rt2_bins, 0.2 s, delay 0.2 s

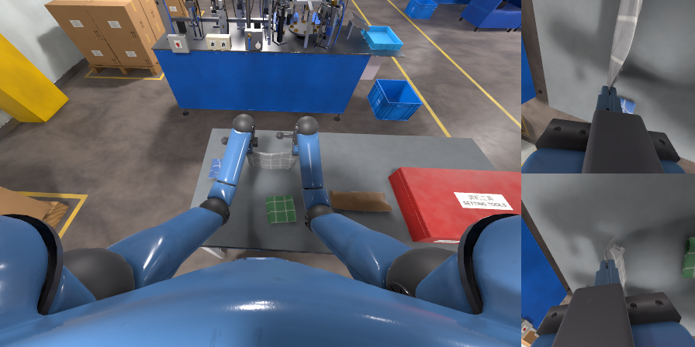R 620 -163 934, 26 0 -97, -97 4 -26, 2. L 628 56 934, 25 -1 -97, -97 3 -25, 2. Base. Head 0 58. Camera 99 0 1582, 53 0 -85, 0 -100 0

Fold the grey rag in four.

0 128 128 130 128 127 128 252 127 128 130 128 127 128 253 128 128 128 128 128
